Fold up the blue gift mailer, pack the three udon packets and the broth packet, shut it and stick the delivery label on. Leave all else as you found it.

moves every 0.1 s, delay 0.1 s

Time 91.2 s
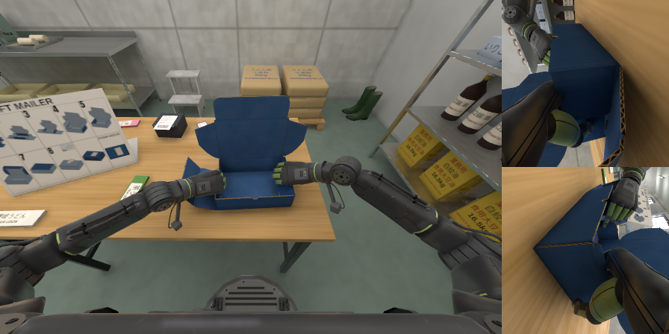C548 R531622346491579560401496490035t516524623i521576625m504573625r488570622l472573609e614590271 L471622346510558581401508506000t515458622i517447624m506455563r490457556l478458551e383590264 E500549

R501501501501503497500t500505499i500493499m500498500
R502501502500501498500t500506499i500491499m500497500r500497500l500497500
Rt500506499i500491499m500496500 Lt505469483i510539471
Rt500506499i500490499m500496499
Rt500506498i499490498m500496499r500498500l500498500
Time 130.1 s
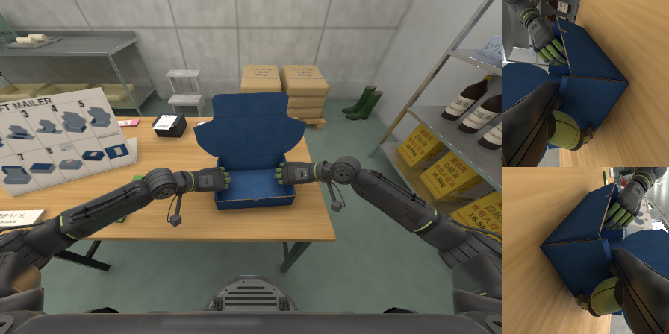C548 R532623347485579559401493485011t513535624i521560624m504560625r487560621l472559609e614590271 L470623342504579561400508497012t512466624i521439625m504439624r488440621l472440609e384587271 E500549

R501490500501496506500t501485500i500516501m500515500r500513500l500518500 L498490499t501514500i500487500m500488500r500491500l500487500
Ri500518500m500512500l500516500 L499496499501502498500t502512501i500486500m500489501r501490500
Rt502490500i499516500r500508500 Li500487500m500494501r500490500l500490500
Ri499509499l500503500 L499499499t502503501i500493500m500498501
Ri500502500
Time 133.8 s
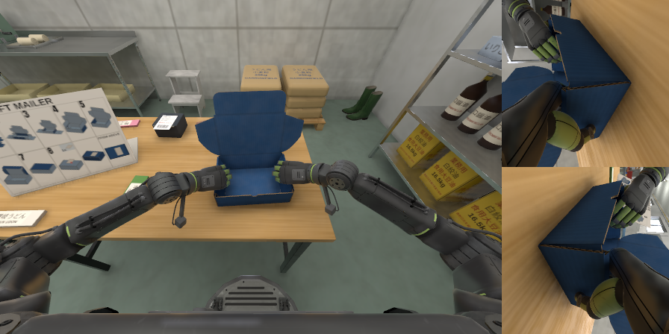C548 R531621350494570571400500491017t516535623i521568625m504565625r487561621l473563609e614590270 L470621345494570572400500492016t516464622i521431625m504434626r488437622l473436609e387591269 E500549

R501505500t501505499 L499505499
R502506500i500494499 L499506499t501496499i500504499l500501500
R502507500t502505499 L499506499r500501500
R501508500 L499507499m500504499
R501508500 L499507500
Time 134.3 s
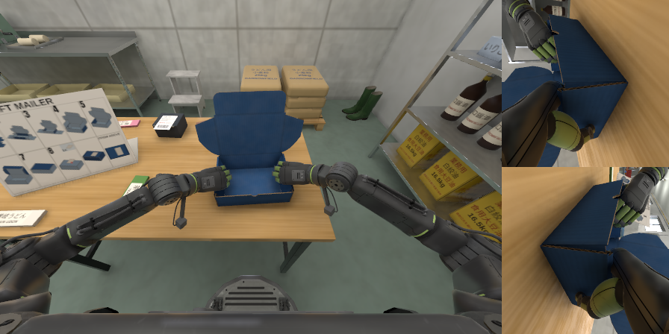C548 R531622350494569572400499492015t515535623i521567625m504565625r487561621l473563609e614590270 L470622346495569572400500492015t515463622i520433625m504435625r487437621l473437609e387592269 E500549

R502508500i500495499 L499508500t502495499
R502509500t503505498 L499508500
R502510500 L499509500
R502510500 L499509500m501504499
L499509500
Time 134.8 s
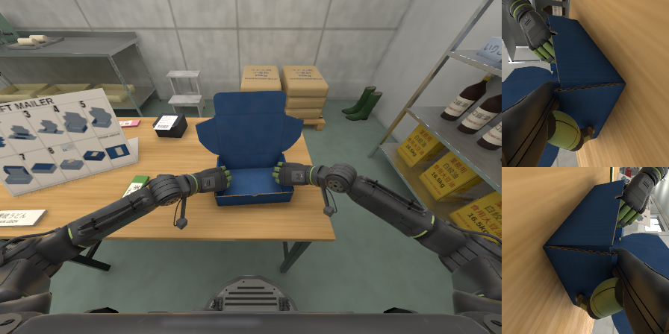C548 R531623351494569572400499492016t515535623i521566625m504564625r487561621l473563609e614591271 L470623346495569572400501492015t515464623i520433624m503435625r487437621l473437609e387592270 E500549

Lt503494498
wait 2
R502503500t502504499i500497499m500499500 L499503500t502496499i500502500m500503499
R502499500t501501500i500499500r500499500 L499499500499500502500t501499500i500501500m500501500r500501500
R501499501497500495500t500499500i500501500m500501500r500501500l500501500 L499499502496501504500t500502500i500499500m500499500r500499500l500498500
R500501501494501492500t500498500i500501500m500502500r500502500l500502500 L498501503494501506500t500503500i500498500m500498500r500497500l500497500
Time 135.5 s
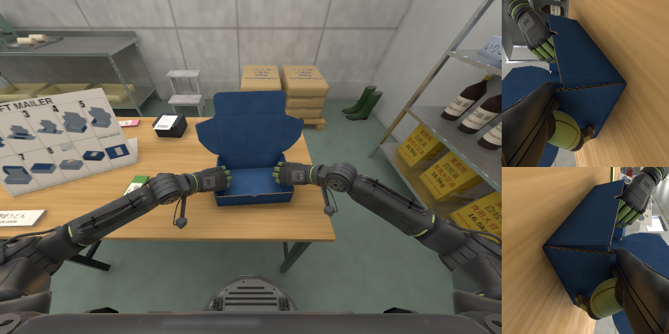C548 R531622350495570571400501492017t515534623i521568625m504565625r487562622l473563609e614590270 L470623345493571570400499492016t515464623i520432625m504435626r487437622l473437609e387592270 E500549

R500501501495501494500 L498502503495501505500
R501501500498501498500
hold
Rt500500502i500499500m500501500r501495500l500494500 Lt500500502i501499501r500505500l500505500
hold
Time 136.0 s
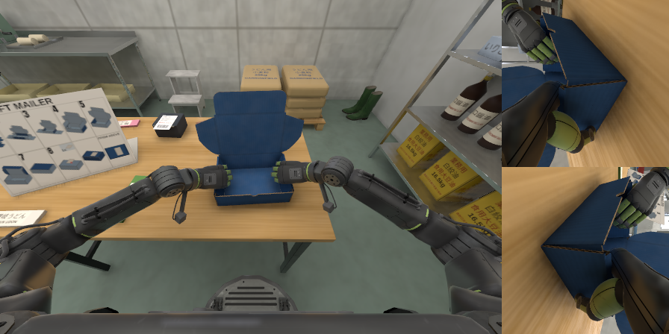C548 R531623350500574567400507493021t515533623i521570625m504568625r487564622l473565609e612590274 L469623346491574567400493494021t515467623i520429625m504432626r487434622l473434609e388590274 E500549

Rr500499500l500494500 Lr500505500l500506500
Rt500504500r500500499l500494500 Lt500496500r501500500l500506500
Rt500505500l500494500 Lt500495500l500506500
Lt500495500l500506500
Rt500501500r500501500l500501499 Lt500496500r500500499l500500499
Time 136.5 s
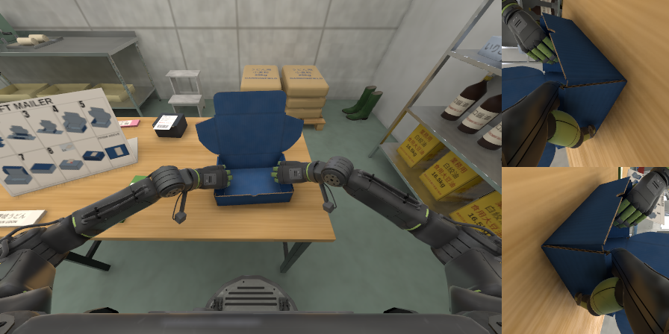C548 R531623350500574567400507493019t515535625i521571626m504568625r487563622l472556610e612590274 L469623346491574567400493494019t515463625i521428626m504432626r488436622l472442610e388590274 E500549

Rt501507498i500495499m500498500r500500499l501510499 Lt501497499i500504499m500502499r500502499l501492499
Rt501514495i500491498m500496499r500499499 Lt501490496i499508498m500504499
Rt502519492i500488497m500495498r501497499l500507500 Lt502483493i499512497m500506498r500503499
Rt502517493 Lt502482493m501506498r500503499l500499500
R499499499500500502500i500490498m500496499l500499500 L501499499500500498500r500503499
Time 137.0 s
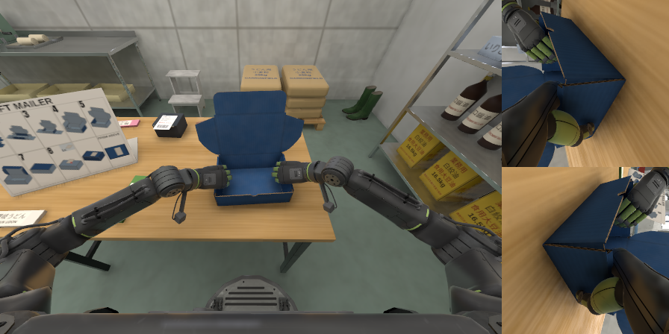C548 R532623350501574567400507493011t515540623i521567625m504566624r488563621l473565609e612590274 L469624346490574566401492493010t515459623i521434625m504435625r488437621l473435609e388590273 E500549

R498498498500500503500i500492498r500498500 L501498498500500497500
R498498498500499504500 L502498498500500496500i500505499l500501500
R498498499500499504500r500497499l500499500 L502497499501500496500
R498498499500500504500 L502497499501500496500
R499497499500500504500 L502497499501501495500r500503499
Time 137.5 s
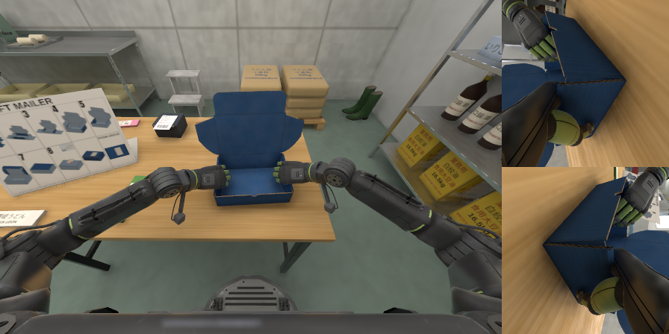C548 R531623350497575567400502493010t515540623i521565625m504564624r488562621l473564609e613590272 L468624346493574566400497492008t514458623i521436624m505436624r488437621l473436609e387590272 E500549

R499497499500500504500t503515494 L502498499501501495500i500504499
R499498499500500504500 L502498499501501496500
L501498499500500497500
Lt503484493i500503499
Lm499503499
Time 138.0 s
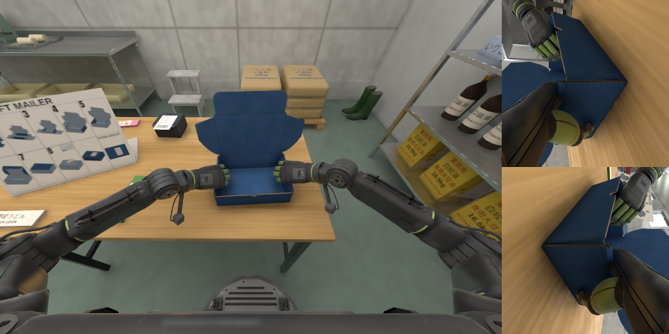C548 R532623350494575566400498493009t515540623i521564624m504564624r488563621l473564609e614590271 L469623346497575566400502492008t514459623i521436624m505436624r487437621l473436609e386590270 E500549

hold
R498498499t504519492i499492498m500496499r500496499 Lt504480491i500505499m500504499r501504499
R498498499501499502500t506531483i499485495m501493497r500494498 L502498499501501499500t506468482i499513496m500508497r501506498l500501500
Rt507536479i499483494m501492497l500499500 L502498499501501498500t507464478i499515494m501509496r501507498
R498498499500500502500t507536479m500492497r501494498l500498500 Lt507463477i499514494m500509496l500502500
R497497499500499502500r501494498 L502497499i499513495m500508497
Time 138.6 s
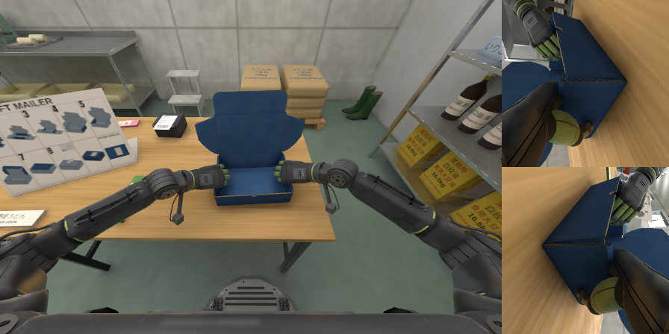C548 R532623350493575566400497493004t515542622i521560624m505561623r487561621l473563609e614590271 L468623346497574567400503493004t514457623i521439624m504438624r488438621l473437609e386590270 E500549

Rt507535479 L502497499500501497500m500508497l500503499
Lr500507498
R497498498i500486494
R497498498500500502500 L503498498
Ll500502500
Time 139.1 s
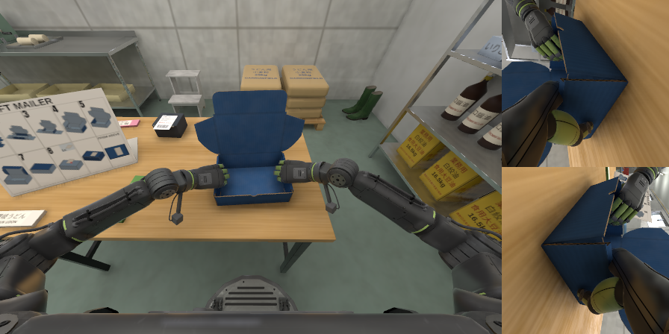C548 R532623350493575566400497493003t515542622i521560624m504561624r488561621l473563609e614589271 L468623346498575566400504493004t514457623i520439624m504438624r488438621l473437609e385589270 E500549

hold
Rt507532481i499488495m501494497r500494498 L503498499501500499500t507466480i500511496m501507497
R497501499501499501500t506527486i499491497m501496499 L503500499t507471485i501507498m500505499r501506498
R497503499501499500500t506524489i499493498m500497499r500495498 L503503500501500500500t506475488i501505499m500504499
R497505499500499499500t505521490i499495498m500498499r500495499 L503505500500501501500t505477490i500504499r500505498
R497507498500499498500t505519492i500496498m500498499r500496499 L503507499500501502500t504479491i500503499m500503499
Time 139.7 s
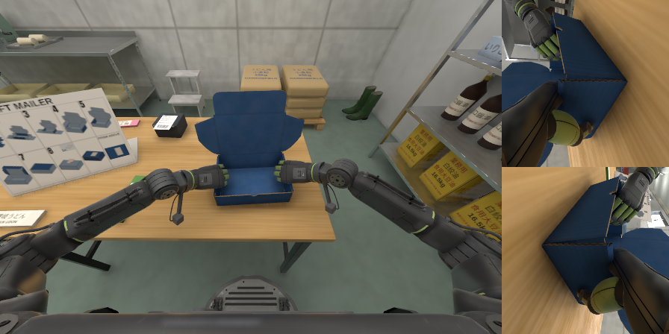C548 R532623351493575566400497493004t515542623i521561624m504562624r488561621l473563609e614590271 L468624347497574567400503493004t515458623i521439624m504438625r488438621l473437609e386590270 E500549

R497509498501499498500t505518493i500497499m500499500l500501500 L503509499t504480491i500502499m500502499r500504499l500501500
R497512498t505517493r500496499 L503512499501500502500t505481492i500501499
R498515498501500499500t503518492i500495498r500498500 L503514499t503481492i499505498m501503499r500502500
R498518498501500498500t503517492m500499499 L503517499t503482492
R498520499t503517493l500499500 L503519499500501502500m500502499
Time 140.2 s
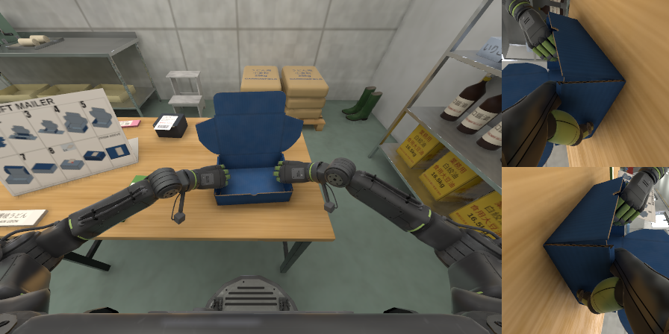C548 R532624352495575566400500493005t514541623i521561624m504562624r487561621l473563609e613590273 L469624348495575566400500492005t514458623i521439624m504438624r487438621l472438609e387590273 E500549

R498521499501499498500i500496499 L502521500t504482493i500504499m500502499
R498521499t504517494r501499500
Lr501502499l500499500
Rl499501500 Lt506482493
R499520500
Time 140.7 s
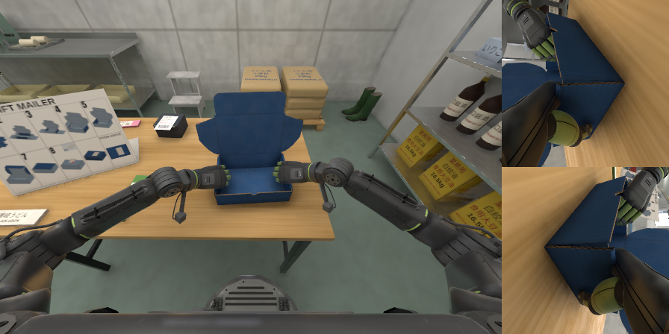C548 R531625352497575566400501494005t512540623i521560623m504561623r488561622l473562609e612591275 L469625348494576565400499492005t511459623i521440624m504439624r487439621l472438609e387591274 E500549

hold
Lr500501500l500501500
hold
Rt504513495i500498499 Lt505486495i500502499
Rt501504499i500499500r500499500 Lt502495499i500501500m500501500r500501500l500499500
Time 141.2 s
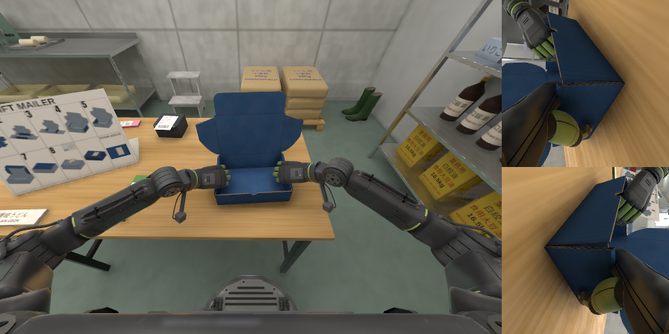C548 R531625352497576565400501494005t511540623i521560623m504561623r488561622l472563609e612591275 L469625348494576565400499492005t511459623i521440624m504439624r488439621l472438609e388591274 E500549

Rt500499500i500501500m500501500r500501500l500501500 Lt500501500i500499500m500499500r500499500l500498500
Rt500497500i500503500m500504500r500504500l500504500 Lt500503500i500496500m500496500r500496500l500496500
Rt501497499i500506500m500506500r500506500l500506500 Lt501503499i500494500m500494500r500494500l500494500
Rt503490500i500506501m500505501r500507500l500507500 Lt504511500i500493501m500494501r500494500l500493500
Rt505488501l500504500 L498516501t506512500i500497502r500496500
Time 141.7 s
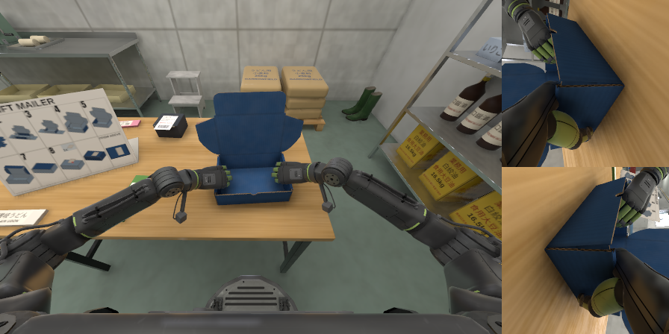C548 R531625351496576564400501493014t510535623i521563623m504565623r488564622l472567609e612591275 L470626347495577564400500493014t509465624i521437623m504436624r488436621l472434609e388591274 E500549

Rm500501502 Li500498501
Rt502497500i500501501m500501501 Lt502503501
Ri500501501 Li500499500r500499500
Rt500501500i500501501
Lt500499500
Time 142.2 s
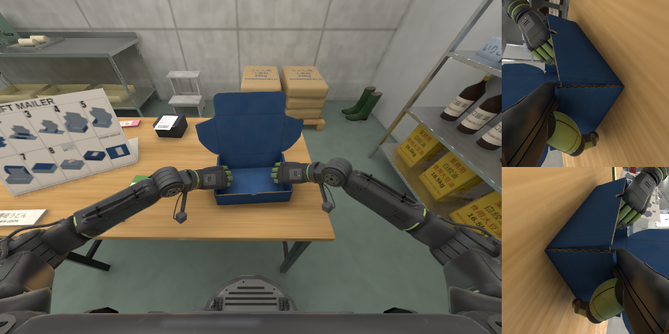C548 R530625351496577564400501493028t515525624i521567625m504568625r488569622l472571609e612591275 L470626347496577564400500493029t515476625i521432625m504432625r488432621l472429609e388591274 E500549

hold
R503515501t500499500i500502500m500502500r500502500l500502500 L497514501t500501499i500498500m500498500r500499500l500498500
R503506500504499500500 L497506501505500501500
R503496500504500501500t500496500i500505500m500505500r500505500l500504500 L497496501505500500500t500504500i500496500m500495500r500496500l500496500
R503486501505500505500 L497486501505500496500
R502479500504500508500 L498479500505500493500
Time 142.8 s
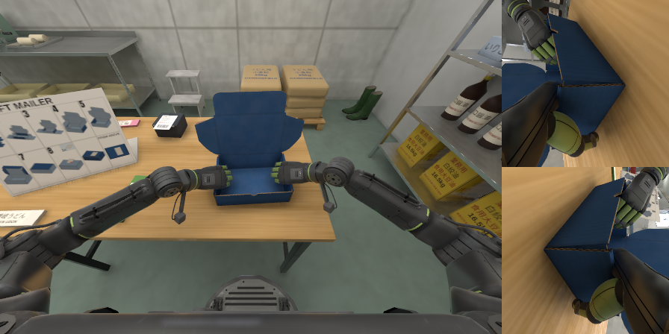C548 R531624350496577564400500493034t515523624i521572626m504572625r488572622l472574609e612590273 L469624346496577564400500493034t515477624i521429625m504429625r488428621l472426609e387590272 E500549

R501484498l500501500 L499484498l500499500
R500493498502500502500 L499493498502500498500
hold
hold
hold
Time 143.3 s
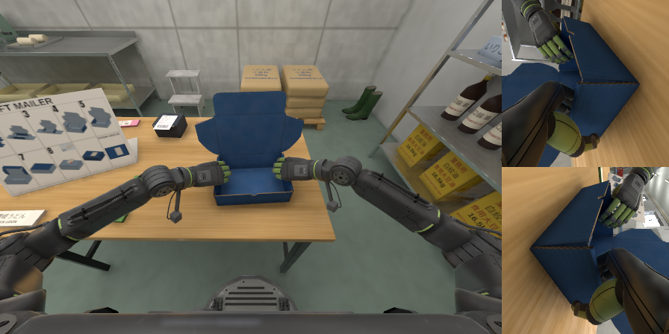C548 R531619350490574566400493493037t515521624i521573626m504573625r488574622l473575609e615588271 L469619346501574567400507493037t515479625i521428625m504427625r488427621l472425609e385588270 E500549

hold
R500482501500500504500t500496500i500503500m500503500r500503500l500503500 L500482501501500496500t500504500i500496500m500497500r500496500l500497500
R501465501498500508500t500494500i500506500m500506500r500506500l500506500 L497465502499501493500t500506500i500494500m500494500r500494500l500494500
R504458496491498508500t500494500l500506500 L490458497491503491500t500507500i500493500m500493500r500493500l500493500
R508458490484496507500 L483458490483505491500t500505500e486473500
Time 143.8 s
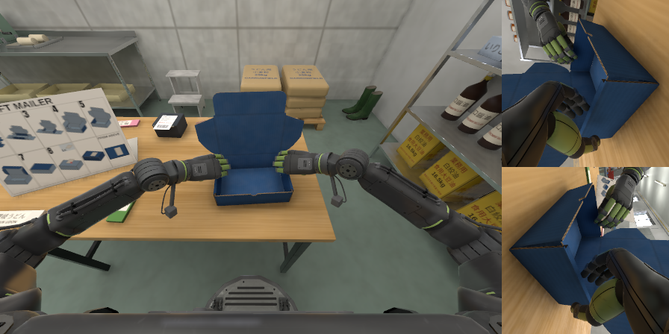C548 R531610350485575564401486493046t515517624i521577626m504577625r488578622l473580609e616586271 L468610346506575565401514494046t515483625i521423625m504423625r488422621l472420609e383585270 E500549

R514462485481498506500t500497500i500502500m500502500r500502500l500502500 L472463487479505494500t500507500i500493500m500494500r500493500l501496500e487478495
R522470478480505505500 L454476485479504500500l501497500e485478487
R532479473480513503500 L439487485482503504500t500508500i500493500m500493500r500493500l500492499
R540485468480517502500 L433494485484503506500t500505500
R545489464480519501500 L432499487485503506500t500506500i500494500m500494500r500494500l500494499
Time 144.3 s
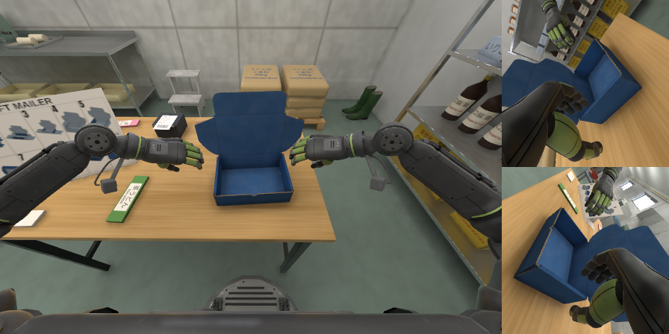C548 R544594338482591536403477510052t515513624i521580626m504580625r488581622l473583609e623574269 L446597338512593536401515495064t515493625i521414625m504414625r488413622l473411609e375571265 E500549

R547490464481519501500 L432503489486503506500l500497499
R544491467482518501500 L431508491487504506500t500505500i500496500m500496500r500496500l500497499
R538492471484516501500 L431512492488505506500t500503500
R528494479488512500500 L432517493488506506500t500503500i500497500m500497500r500497500l500496499
R514497490494506500500 L433521494487507506500t500502500
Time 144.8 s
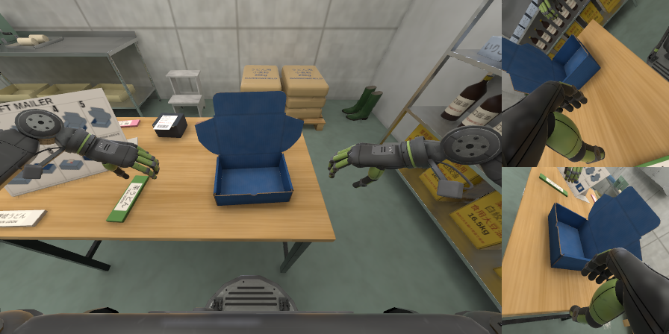C548 R566590320488599510413484547052t515513624i521580626m504580625r488581622l473583609e634553245 L409600333505599513400505500077t515499625i521408625m504408625r488407622l472406607e370564259 E500549

L444527496489507505500i500498500m500498500r500498500
L465534497493504504500
L483531498
L493516498
L498504498
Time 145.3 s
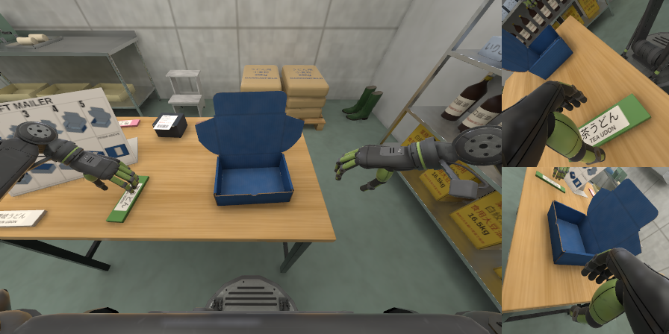C548 R568590319488599507414486550052t515513624i521580626m504580625r488581622l473583609e635548241 L388614330500600500400500507081t515501625i521405625m504406625r488405622l473406607e373568264 E500549

hold
hold
L502517500e500501500
L504534500
L503535499
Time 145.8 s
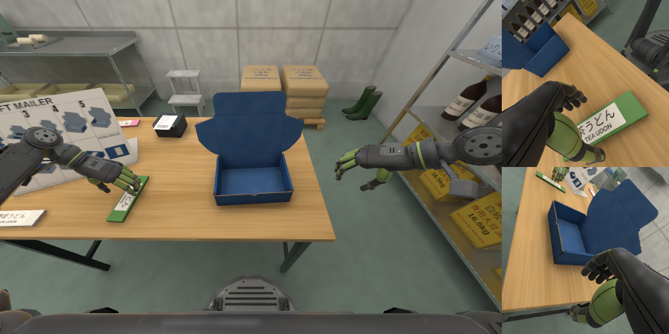C548 R568590319488599507414486550052t515513624i521580626m504580625r488581622l473583609e634548241 L388620330499600500400499507081t515501625i521405625m504406625r488405622l473406607e373568264 E500549

L501525499
L500512499
L500504500
L500504500500500500500
Lm500499502
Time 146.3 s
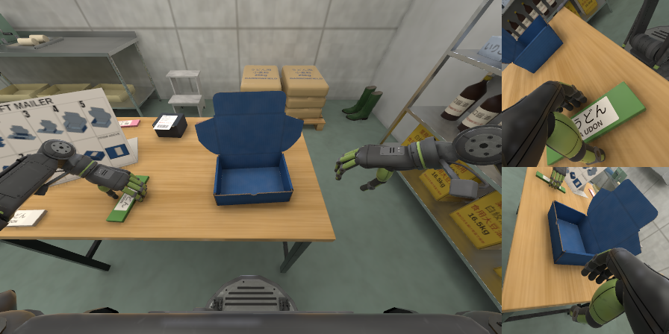C548 R568590319488599507414486550052t515513624i521580626m504580625r488581622l473583609e634548242 L389628331500600500400500507081t515502624i521405625m504406624r488405622l473406607e374572265 E500549

Lm499498502
Lt500496500i500503500m499501501r500503500l499501500
L500501499t500490501i500506501m499504501
L500499499t501478501i500512501m500507500r500507500l500504501
R500499500 L500499500t502462496i500519500m500512499r500506500l500502501
L500499500t503456491i500522498m500514498r500506500l499502500
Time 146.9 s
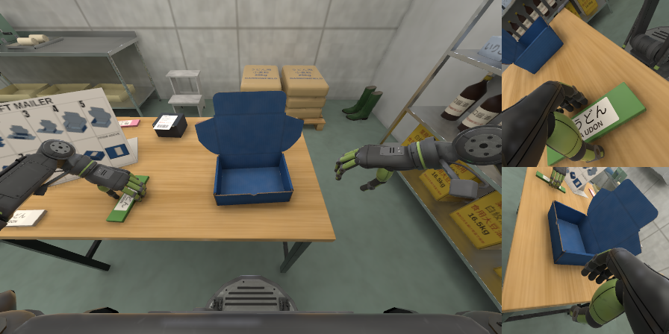C548 R568590319488599507414486550052t515513624i521580626m504580625r488581622l473583609e634548241 L389627330500600500400500507069t515494625i521412626m504409626r488409622l473411609e374572264 E500549

Lt503463488i500520496m500513498r500507500l499504500
Lt504462486i499530493m500518497r500512500l500511500
Li499532493m500520497r500506500l500510500
Lt503461485r500505499
L500497499i500529493m501516497r500504499
